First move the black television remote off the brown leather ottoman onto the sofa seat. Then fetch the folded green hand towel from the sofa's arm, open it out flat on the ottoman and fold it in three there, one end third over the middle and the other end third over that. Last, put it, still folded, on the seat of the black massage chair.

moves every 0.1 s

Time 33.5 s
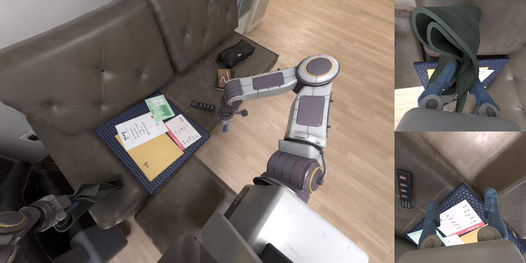C569 R531657320501600500529500404072e576571318 L398622236485597519441476577007e446535194

B437496500
B433496501
B430496501
B427496501
B425496500
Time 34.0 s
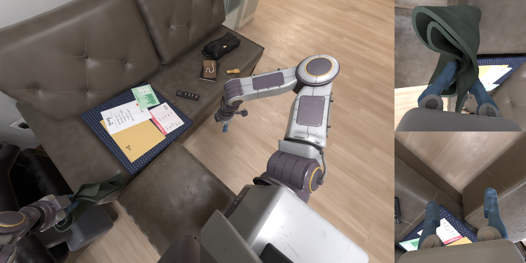C570 R535656316501600500530500405072e579571315 L402622231485597519440476577007e449535190

B423496500
B422495500
B422495501
B423495501
B424496501
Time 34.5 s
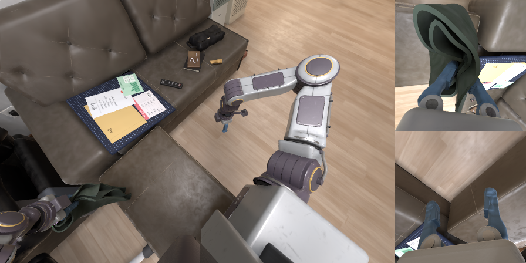C568 R535654319501600500530500405072e579569318 L402620234485597519440476576007e450533193

B425496500
B427496500
B430496500
B433496501
B437496501
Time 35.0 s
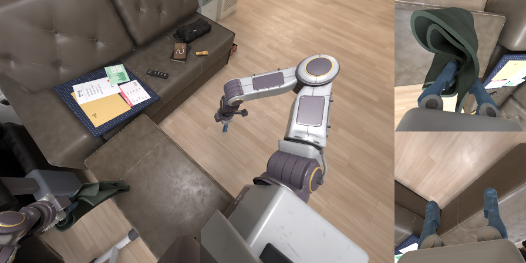C569 R532655321501600500530500405072e577570319 L399621236485597519440476576007e447534195

B441497500
B446497500
B451497500
B457497501
B463498500
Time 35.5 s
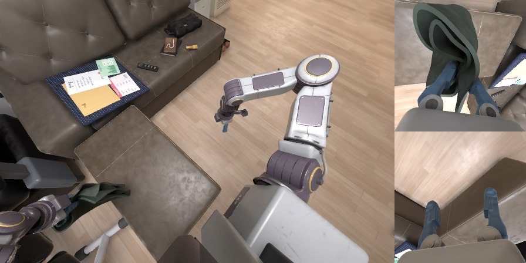C569 R533656320501600500530500405072e578571318 L400622235485597519440476576007e449535193

B469499500
B475499500
B482499500
B489499500
B495500500
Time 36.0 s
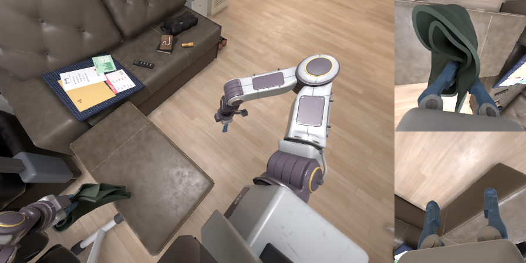C569 R529655321501600500530500405072e576570318 L396620235485597519440476576007e447534193

hold
hold
hold
hold
hold
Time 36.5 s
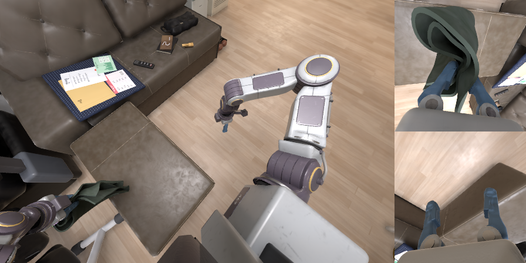C569 R529655321501600500530500405072e576570318 L396620235485597519440476576007e447534192

R500500500
hold
hold
hold
hold
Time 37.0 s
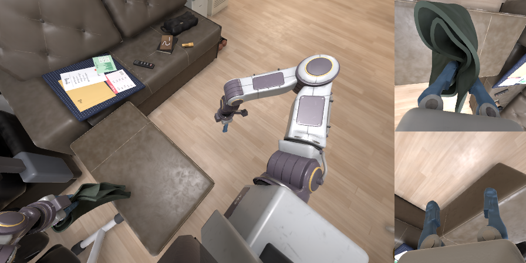C569 R529655321501600500530500405072e576570318 L396620235485597519440476576007e447534192

L501500501
L504501507
L510503516500499500500
L518506530500497500500
L525508542500496500500
